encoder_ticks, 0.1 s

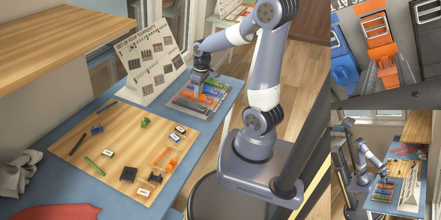R joints 30 14 109 0 57 -22, 339 -163 45, 0 1 -100, 14 99 1, 31. Torso joints 325. Base. Camera 138 769 698, 28 -73 -63, -93 -37 0
2394,2213,3292,2051,2692,1793,31,325,0,0,2048

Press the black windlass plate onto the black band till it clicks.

2386,2193,3281,2048,2720,1800,31,325,0,0,2048
